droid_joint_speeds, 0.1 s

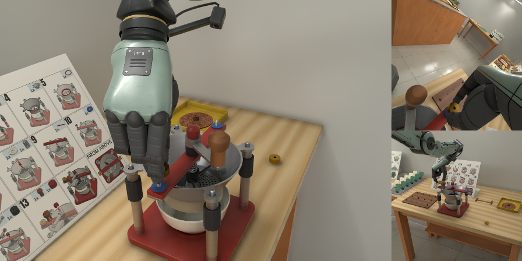R joints -7 51 32 33 -100 -115, 668 173 207, 0 0 -100, -54 84 0, 10, tips 20 35 149, 21 74 150, 8 54 76, -13 52 67. Torso joints 840. Base. Camera 387 444 482, 54 -68 -50, -79 -61 -2

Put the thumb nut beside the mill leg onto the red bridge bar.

[0.00, 0.23, -0.57, -0.03, 0.29, -0.19, 1.00, 0.000, 0.000, 0.000, 0.000, 0.000, 0.000, 0.000, 0.000, 0.000, 0.000, 0.000, 0.000, 0.000, 0.000, 0.000, 0.00]
